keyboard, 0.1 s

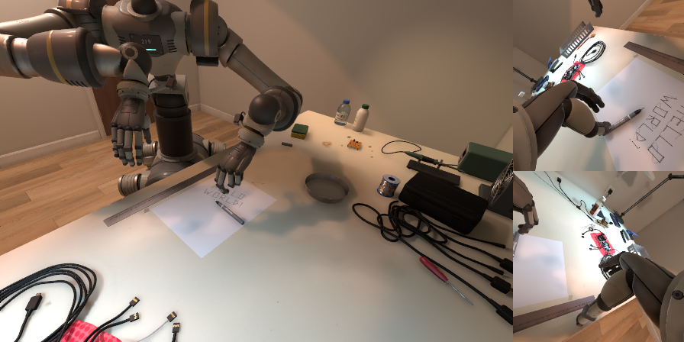R -245 290 488, 0 100 0, 10 0 -99, 81, tips 13 -10 103, 18 89 104, 3 90 105, -11 90 102, -24 88 86. L -39 368 475, 0 100 2, 66 -2 75, 26, tips 13 -20 105, 20 -59 105, 5 -58 105, -8 -34 56, -18 -33 50. Camera 1202, 4 56 83, 100 -7 0

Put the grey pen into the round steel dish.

R> d1 L> a1
